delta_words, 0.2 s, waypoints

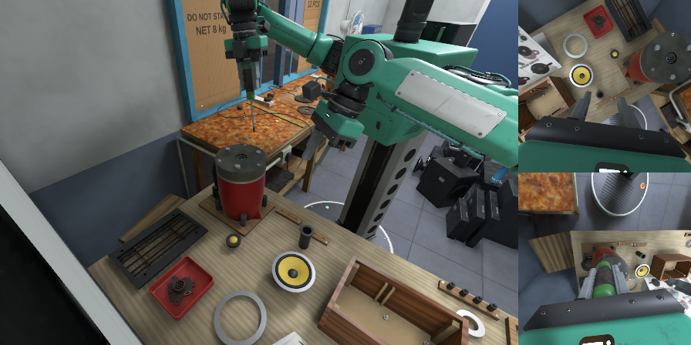R -19 214 696, 13 98 -13, 88 -17 -44, 29. L 129 291 424, -30 95 -6, -20 0 98, 50. Base. Camera 602, 2 61 79, 100 -4 0

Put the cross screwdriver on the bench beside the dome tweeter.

R down 1 away 39 tipnear 2 cw 4 tipright 5 close 29 L left 28 up 11 away 64 tipnear 1 cw 13 tipleft 9 B500500499
